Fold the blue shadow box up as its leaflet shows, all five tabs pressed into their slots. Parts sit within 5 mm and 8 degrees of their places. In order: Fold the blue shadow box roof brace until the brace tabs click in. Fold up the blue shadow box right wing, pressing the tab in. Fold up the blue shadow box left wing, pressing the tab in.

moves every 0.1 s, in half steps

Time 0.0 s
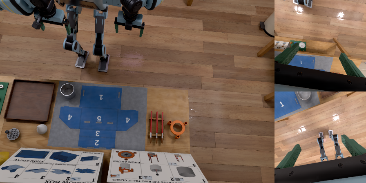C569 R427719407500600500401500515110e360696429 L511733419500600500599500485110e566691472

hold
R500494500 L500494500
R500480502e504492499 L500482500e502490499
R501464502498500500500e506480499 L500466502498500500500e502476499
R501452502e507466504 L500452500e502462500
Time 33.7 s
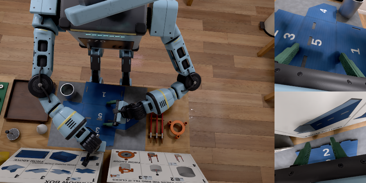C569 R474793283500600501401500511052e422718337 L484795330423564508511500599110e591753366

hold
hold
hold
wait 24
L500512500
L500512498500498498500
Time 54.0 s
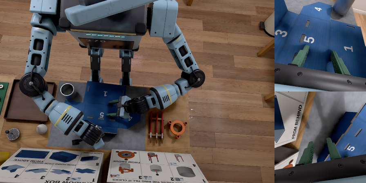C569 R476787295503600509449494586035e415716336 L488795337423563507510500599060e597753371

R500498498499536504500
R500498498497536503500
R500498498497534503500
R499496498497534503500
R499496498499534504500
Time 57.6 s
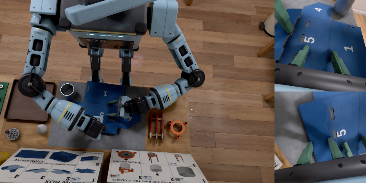C569 R477792310502598521510479597047e412719337 L488795337422563507510500600060e596753371

R500504492502500500500
R500504492504500499500
R500504492511500498500
R501506496515500499500
R502508499519500498500
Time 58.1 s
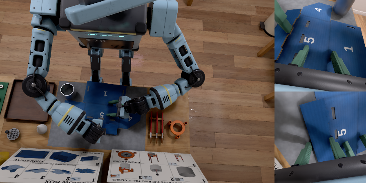C569 R477793309503595530509470595049e415720337 L487795337422563507510500600060e596753371

R502506500521500497494
R501502502
R501500504
R500500508
R502500511498500501500
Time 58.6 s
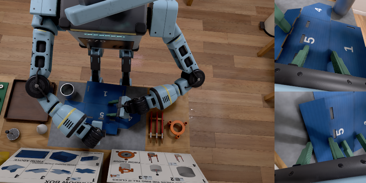C569 R477793309504593536509463593044e418722337 L487795336422563508510500600060e596753371

R501498513494500501500
R501496515494500501500
R503496515494500501500
R503496513494500501500
R503496515494498501500
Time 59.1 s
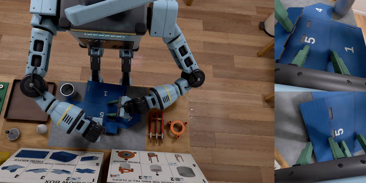C569 R477791311503596528510471595045e414720337 L487795336422563508510500600060e596753371

R503498515494498501500
R503500513
hold
R502502509502500500500
hold
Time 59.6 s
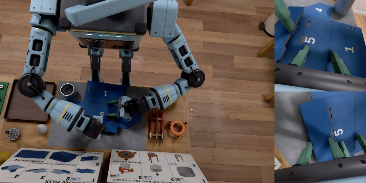C569 R477790311503597525510475596045e412718337 L487795336422563508510500600060e596753371

hold
R501506504508500500500
R500510502511502498500
R499516504513502499500
R500516508515500499497
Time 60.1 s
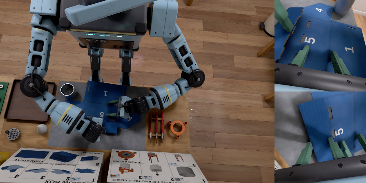C569 R477791310504595530511469595045e414720337 L487795336422563508510500600060e596753371

R501516513513498499500
R502514517506498499496
R503510521
R503506523500500500496
R503506521496500501500
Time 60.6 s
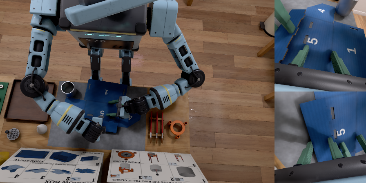C569 R477793312504595530511469595041e413721338 L487795337422562508510500599060e596753371

R505506522494498501500 L504520501
R504506517496498501500
hold
hold
R502506509504500499504
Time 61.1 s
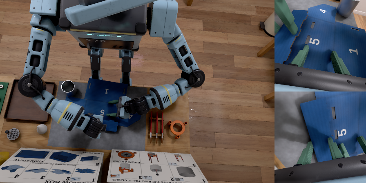C569 R477793313503597526511474596041e412720338 L488795336422563508510500600060e597753371

R503506507504502499510
R500504502
R499502496502502500500
R499502494
R499502496502500500500
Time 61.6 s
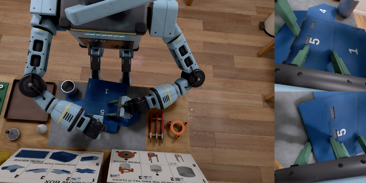C569 R477793313503596528513472595051e412721338 L488795337422563507510500600060e596753371

R499504496509500498500
R499506498515500497503
R500506498515500497500
R500504498513500499500
R500504500
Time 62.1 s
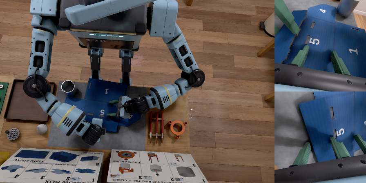C569 R477794313505592539512461591054e416723338 L488795337422563508510500600060e596753371

R500504500502500499500
hold
hold
L505510505501504496500
L504500507501508496520
